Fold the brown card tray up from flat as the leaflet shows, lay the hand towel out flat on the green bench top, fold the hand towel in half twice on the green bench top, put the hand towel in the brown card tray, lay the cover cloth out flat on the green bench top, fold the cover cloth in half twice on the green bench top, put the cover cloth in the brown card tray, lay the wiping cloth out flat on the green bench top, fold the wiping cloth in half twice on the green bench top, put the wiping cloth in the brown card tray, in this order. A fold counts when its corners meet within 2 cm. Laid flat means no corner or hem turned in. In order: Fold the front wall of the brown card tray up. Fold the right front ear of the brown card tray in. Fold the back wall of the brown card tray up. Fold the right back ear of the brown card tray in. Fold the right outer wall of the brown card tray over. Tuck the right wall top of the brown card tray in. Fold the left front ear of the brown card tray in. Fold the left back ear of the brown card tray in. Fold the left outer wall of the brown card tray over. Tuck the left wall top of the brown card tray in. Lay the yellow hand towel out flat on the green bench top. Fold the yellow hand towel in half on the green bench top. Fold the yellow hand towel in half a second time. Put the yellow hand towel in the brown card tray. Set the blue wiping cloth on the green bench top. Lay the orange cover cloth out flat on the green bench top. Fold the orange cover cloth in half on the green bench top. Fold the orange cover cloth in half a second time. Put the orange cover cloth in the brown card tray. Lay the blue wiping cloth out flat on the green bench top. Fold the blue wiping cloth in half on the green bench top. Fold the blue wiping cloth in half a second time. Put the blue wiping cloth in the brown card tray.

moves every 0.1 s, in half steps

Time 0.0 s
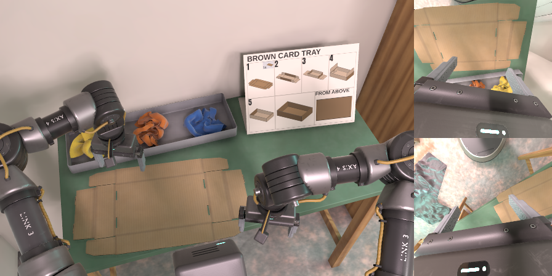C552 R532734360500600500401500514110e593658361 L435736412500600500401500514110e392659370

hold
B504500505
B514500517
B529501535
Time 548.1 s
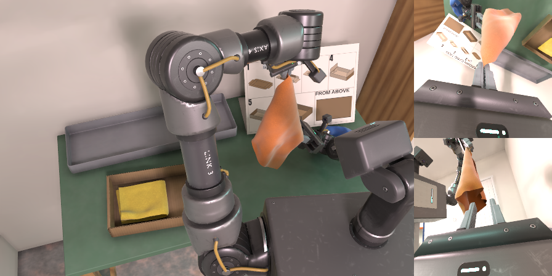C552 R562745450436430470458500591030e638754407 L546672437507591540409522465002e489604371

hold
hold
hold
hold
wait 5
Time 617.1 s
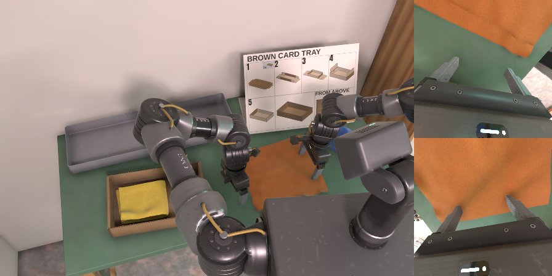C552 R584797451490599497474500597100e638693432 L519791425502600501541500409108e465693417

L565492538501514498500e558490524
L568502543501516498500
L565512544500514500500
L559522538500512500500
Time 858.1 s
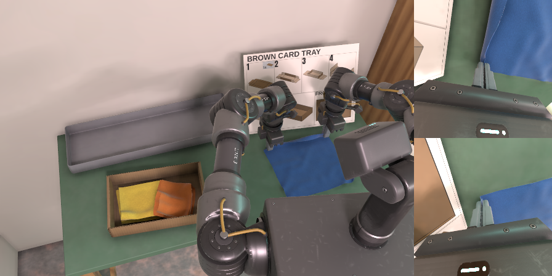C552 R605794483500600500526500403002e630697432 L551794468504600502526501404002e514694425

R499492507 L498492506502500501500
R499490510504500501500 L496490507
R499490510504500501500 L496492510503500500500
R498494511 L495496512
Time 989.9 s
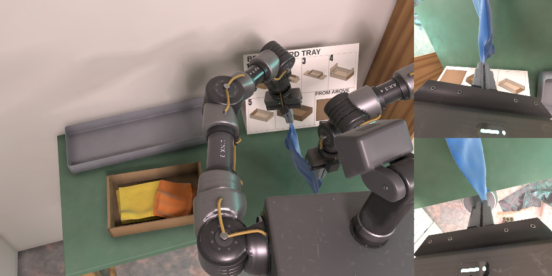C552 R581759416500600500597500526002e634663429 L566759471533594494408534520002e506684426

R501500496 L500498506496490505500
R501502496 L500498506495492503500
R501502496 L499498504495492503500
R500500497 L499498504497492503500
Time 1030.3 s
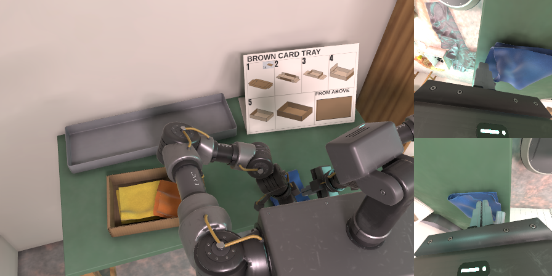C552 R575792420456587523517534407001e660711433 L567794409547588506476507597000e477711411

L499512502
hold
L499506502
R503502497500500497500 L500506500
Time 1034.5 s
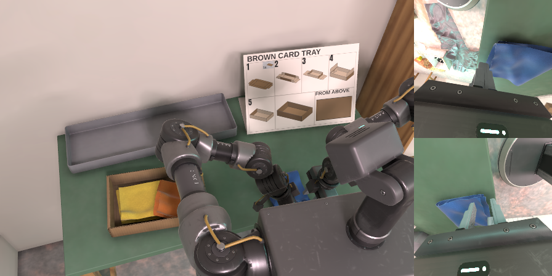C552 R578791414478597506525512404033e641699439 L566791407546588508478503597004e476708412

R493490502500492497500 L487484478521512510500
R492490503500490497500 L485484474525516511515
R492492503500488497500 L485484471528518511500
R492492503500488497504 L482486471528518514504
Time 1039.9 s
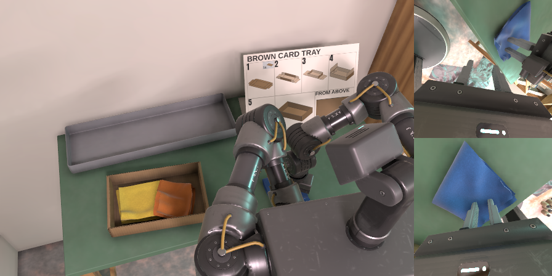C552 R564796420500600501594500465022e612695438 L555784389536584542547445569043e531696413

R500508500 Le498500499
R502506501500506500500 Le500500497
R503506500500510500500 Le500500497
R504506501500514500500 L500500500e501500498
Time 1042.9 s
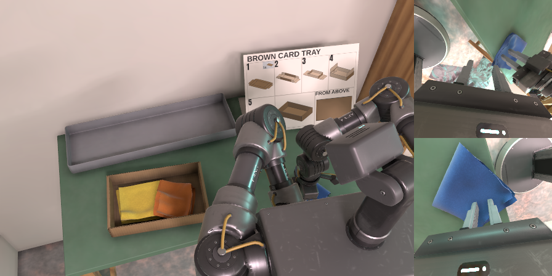C552 R573797417500600501507501400022e622700439 L555784389536583542547445569043e530696413

R512506492498530499500
R512506492498528499500
R512506492498526499500
R511506494500524500500
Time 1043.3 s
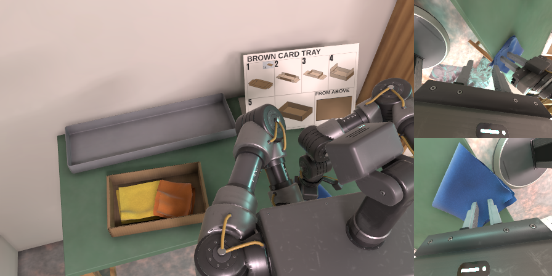C552 R575797416500600500488500401022e624702439 L555784389536584542547445569043e531696413

R508506494501520498500
R508504494500518497500
R508504494498516499500
R510506495500516500500
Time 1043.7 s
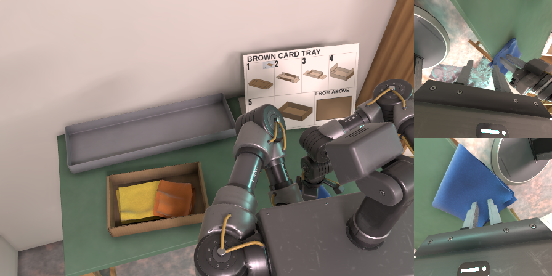C552 R576797415500600500476500403022e625702439 L555784389536583542547445569043e531696413

R508506497500514500500
hold
R504506498500504497500
hold
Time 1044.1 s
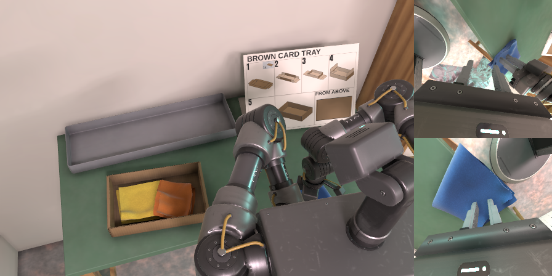C552 R576797414500600500470500404022e626703439 L555784389536583542547445569043e531696413

hold
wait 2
R504502498
R503488500
R504472501e496462505
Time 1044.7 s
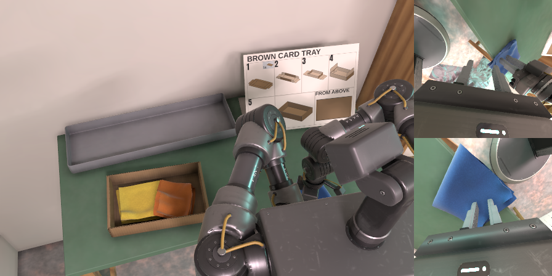C552 R577796414500600500470500405022e625702439 L555784389536584542547445569043e531696413

R513460506
R528460511500498500505
R555462522500494500500
R585464534500490500510e598458500
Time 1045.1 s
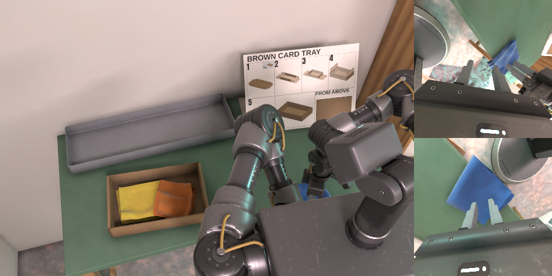C552 R582788417501600500472500404027e631694440 L555784389536583542547445569043e530696413

R599468536500488500500 L509504502502500501500
R599474533500486500505 L515508505503502500505
R585480527500486500500 L522512506506502500500
R571484525498488499503 L523516510504502498503e477518502
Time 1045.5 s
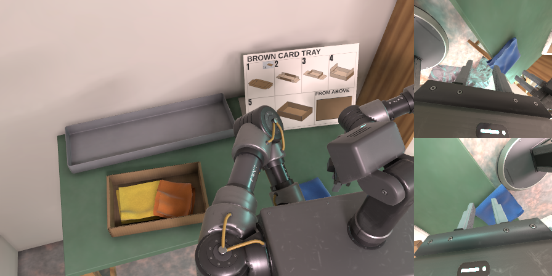C552 R601783423500600500481500402037e654687438 L557786390536583543547444568048e530698413

R554490520500490500500 L531520513506504500500
R542494515500490500500 L534524519506504500500e431532512
R523498507 L537526516506506500500
L538524517506504500500
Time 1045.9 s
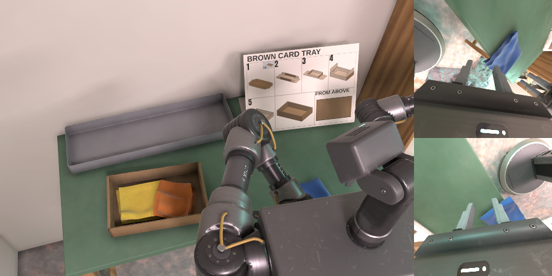C552 R610781427500600500487500401040e664685434 L564790394537581546549441564046e521704415

L532524515504504498500
L529518515504504498500e437556496
L522514511504504498505e446554492
L516510506e463542491
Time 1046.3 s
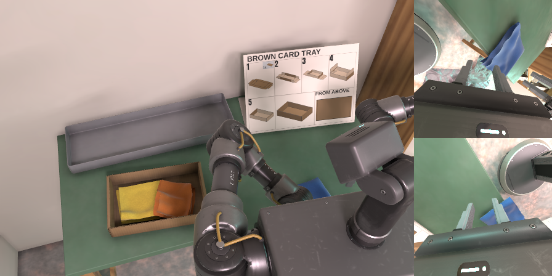C552 R610781426500600500487500401040e664686434 L570795397539579547551439561046e510714414

L509506502
L503502500500500500497
hold
hold
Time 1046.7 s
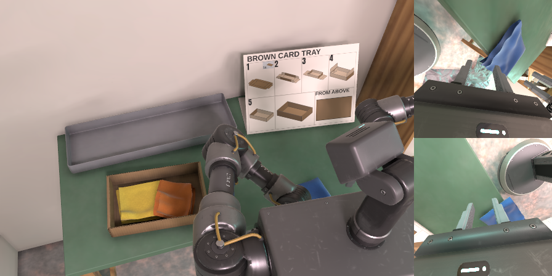C552 R610781426500600500487500401040e664686434 L571795397539579547551439561048e508717413

hold
hold
R500500500
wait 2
L505506504500500500512
L509512511500500500529
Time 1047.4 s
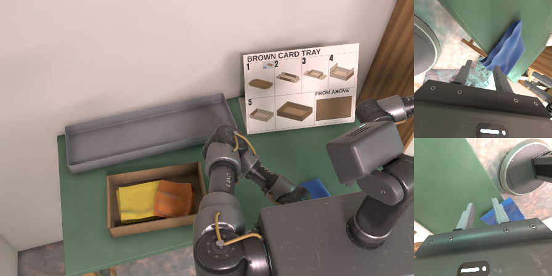C552 R610781426500600500487500401040e664686434 L572796397539579547551439561048e508717413

L516514522
L519512527500500500522
L522506532
L524502534
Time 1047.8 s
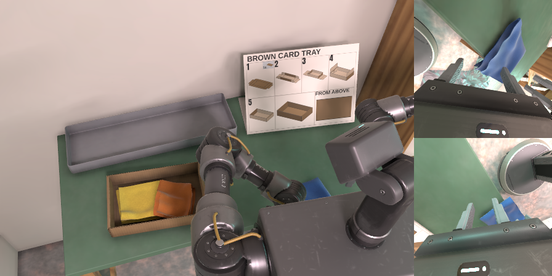C552 R610781426500600500487500401040e664686434 L575798402538579547551439561084e504719413

L522500527
L518500519
hold
L502498504500502497505
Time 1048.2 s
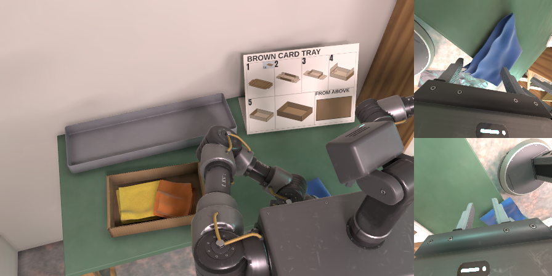C552 R610781426500600500487500401040e664686434 L579798407538579547551439561084e504718413

hold
L500500500500500500500
L501500498
L501500498500500500497
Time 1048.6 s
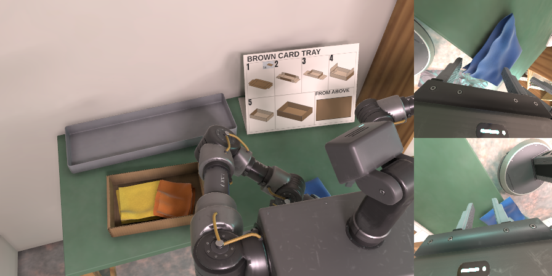C552 R610781426500600500487500401040e664686434 L579798407539579547551439561089e503717413

hold
hold
hold
L500496497500500500495
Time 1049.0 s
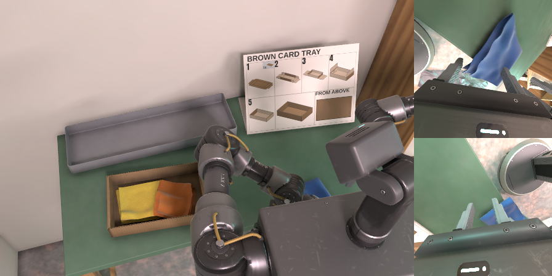C552 R610781426500600500487500401040e664686434 L579798407539579547551439561086e503718413

L500492494500500500481
L498486493
L494482495500500500478
L493480496
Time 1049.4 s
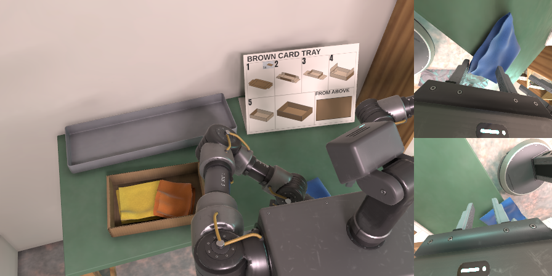C552 R610781426500600500487500401040e664686434 L578796406539579547551439561053e503716413

L493480499500500500477
L495484503
L495490506
hold
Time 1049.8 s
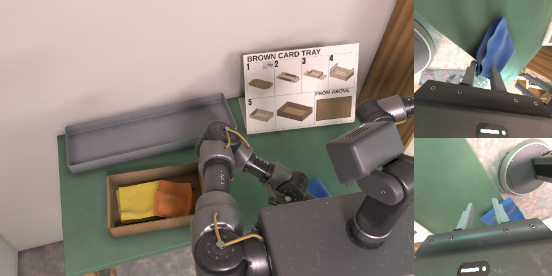C552 R610781426500600500487500401040e664686434 L577793406539579547551439561030e503714414

hold
hold
L498502499500500500490
L495504496500500500480
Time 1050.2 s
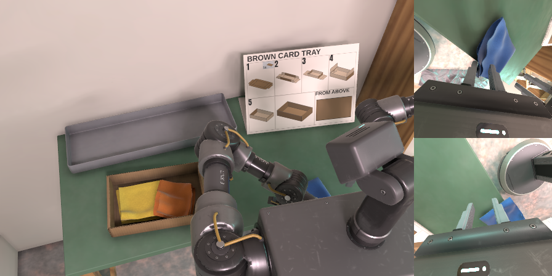C552 R610781426500600500487500401040e664686434 L577793406539579547551439561019e503714414

L492506493
L494506492500500500495
L494504492
L495504493
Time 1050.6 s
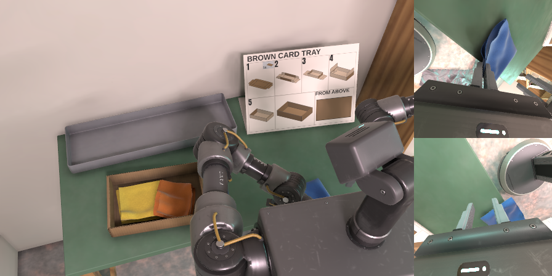C552 R610781426500600500487500401040e664686434 L575794405539579547551439561005e502715414

hold
hold
hold
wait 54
L500494503
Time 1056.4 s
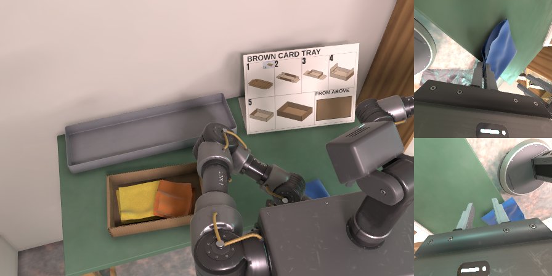C552 R610781426500600500487500401040e664686434 L575794405539579547551439561005e502715414

L502486507499500502500
L502480510
L502478513497500503500
L502472515
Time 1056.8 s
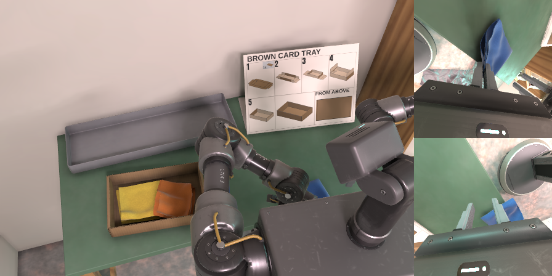C552 R610781426500600500487500401040e664686434 L576790407538580546552440561005e503711415

L504466517497500503500
L500460518497500503500
L501454520497500503500
L500452521497498503500
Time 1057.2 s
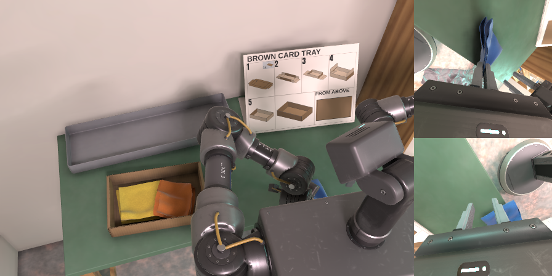C552 R610781426500600500487500401040e664686434 L576782411537582544553442562005e504702417

L500450521496500505500
L499448520496500505500
L499450520496500502500
L500456518496500502500e492448501
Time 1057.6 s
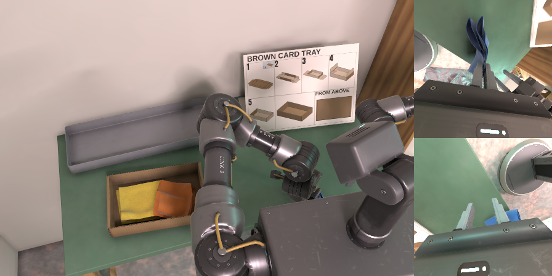C552 R610781426500600500487500401040e664686434 L576773414535583543554445564005e504691418

L500460516
L499466513497500503500
L499472510
L498476509
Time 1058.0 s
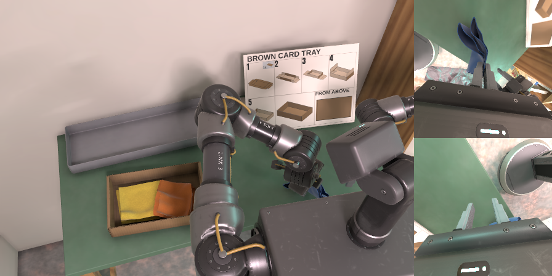C552 R610781426500600500487500401040e664686434 L576765417534585541554447565005e503683417

L498482506499500502500
L499488504
hold
L500500500
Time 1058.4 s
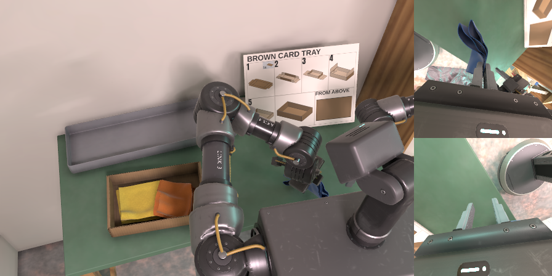C552 R610781426500600500487500401040e664686434 L576763418533585540555448565005e502681417

hold
hold
hold
hold
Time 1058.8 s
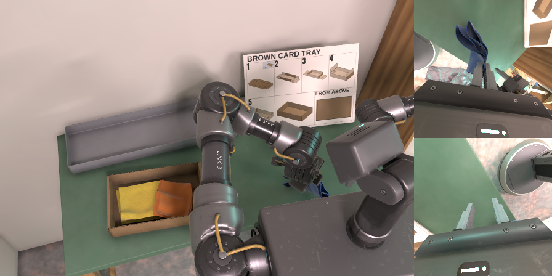C552 R610781426500600500487500401040e664686434 L576763418533585540555448565005e502681417

hold
hold
hold
hold
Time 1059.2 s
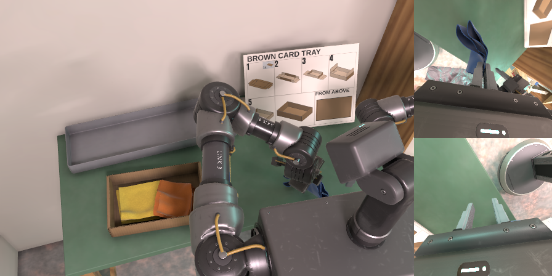C552 R610781426500600500487500401040e664686434 L576763418533585540555448565005e502681417

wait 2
L492488506
L485476511
L478466516
L478466516499500502500
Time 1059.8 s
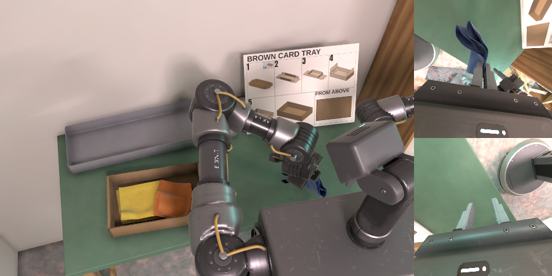C552 R610781426500600500487500401040e664686434 L573759420533585540555448565005e499678417

L476464519
L474464517497500500500
L470460519497500500500
L464460519
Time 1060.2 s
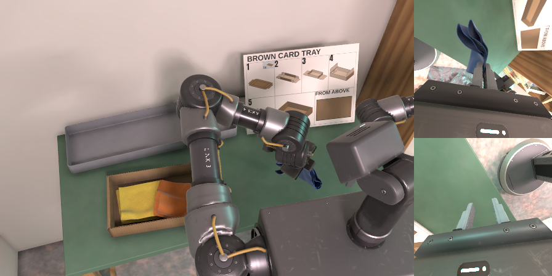C552 R610781426500600500487500401040e664686434 L568752424533586539555449566005e491672415

L459458520499500502500
L455460519
L450462518499500502500
L446468517
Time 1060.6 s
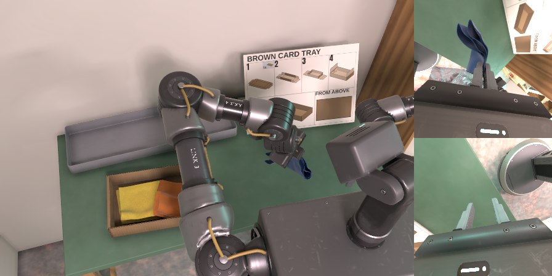C552 R610781426500600500487500401040e664686434 L559744428532587538555450567005e479667412

L436474516499500502500
L429478515
L416480512e416488459
L408482508499498502500
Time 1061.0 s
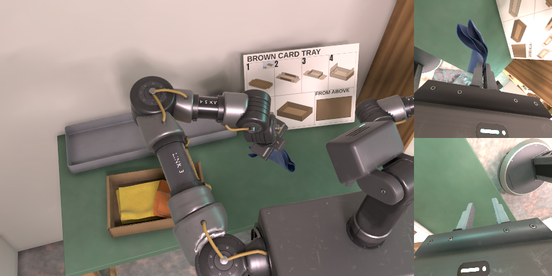C552 R610781426500600500487500401040e664686434 L545739431532587538556451567005e464665406

L398484507
L395486504
L392490502499498502500
L392494499
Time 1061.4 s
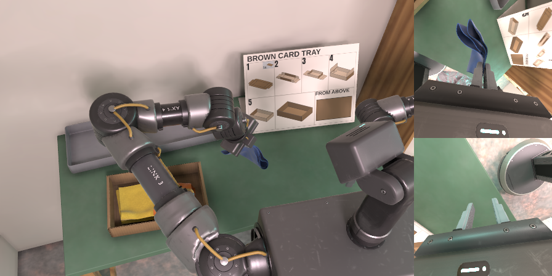C552 R610781426500600500487500401040e664686434 L524736432531587538555451568005e444666393

L396496497
L400498496499498502500
L405498494e437510424
L406498495
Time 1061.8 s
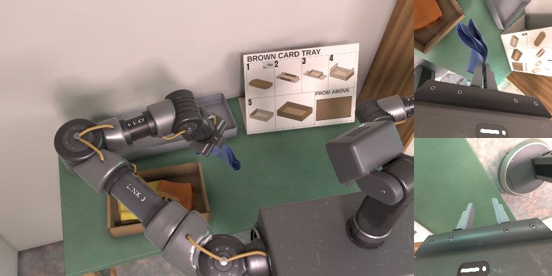C552 R610781426500600500487500401040e664686434 L506736431530588537555452569005e429669378

L407498494499498502500
L412500492
L417504492
L423504494500498500500
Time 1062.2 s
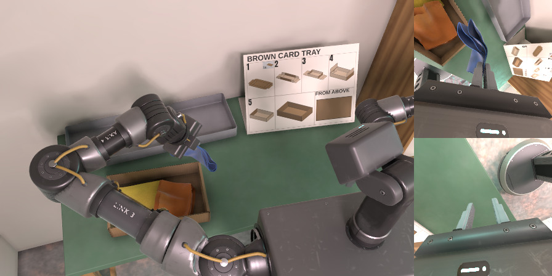C552 R610781426500600500487500401040e664686434 L485736429529588537555453569005e419673363

L429504494
L434504493
L441504491499498502500e484504460
L446504492
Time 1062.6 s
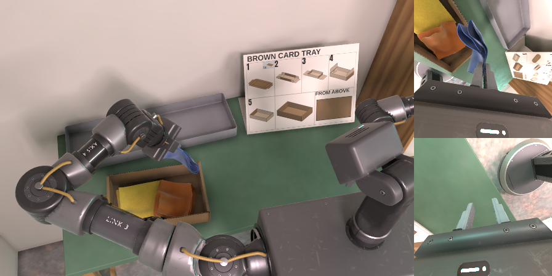C552 R610781426500600500487500401040e664686434 L473736428529588537554453570005e415676354

L451504492
L456504493
L460504494
L461502496500498500500
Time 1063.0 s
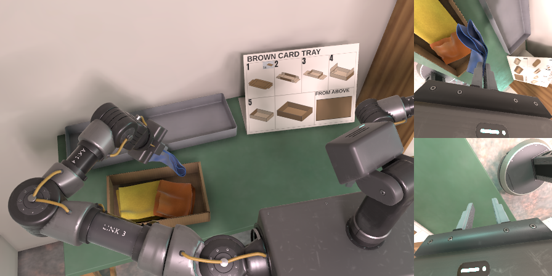C552 R610781426500600500487500401040e664686434 L462737426528588537554453570005e413677348

L463502494
L467502495
L479502497
L491502498
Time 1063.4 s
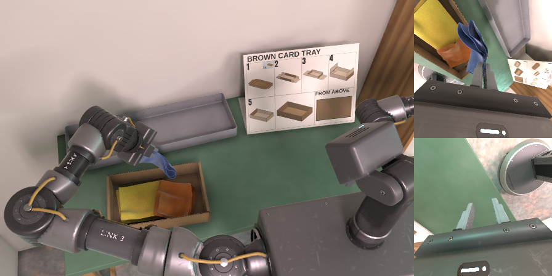C552 R610781426500600500487500401040e664686434 L456738426528588538553453571005e411678344

hold
hold
hold
hold
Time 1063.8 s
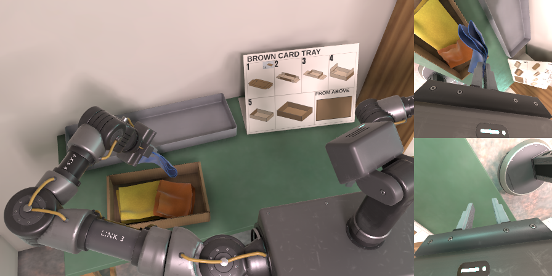C552 R610781426500600500487500401040e664686434 L456738425528588537553453571005e411679344

L501504498500502500500
L503512497
L504518493500504500500
L502520489500504500500
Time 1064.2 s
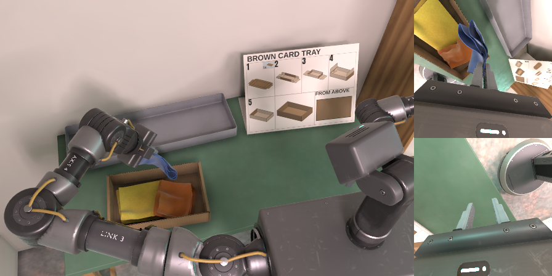C552 R610781426500600500487500401040e664686434 L456740425529588537554453570005e411679343

L501522487500506500500
L498524487500506500500
L499528486501506498500
L499532483501506498500
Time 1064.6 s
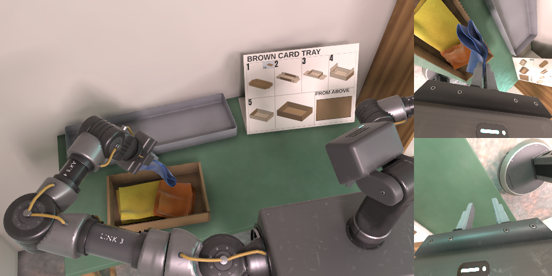C552 R610781426500600500487500401040e664686434 L456744423530588536557453568005e411682341

L497534482501506498500
L497536482500506500500
L494536482500506500500
L493538483501504498500
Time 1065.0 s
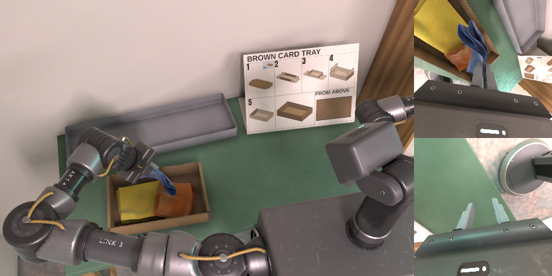C552 R610781426500600500487500401040e664686434 L455752419532588535560452565005e410685338

L488536484501504498500
L486536483
L482536481503502500500
L480534483503502500500
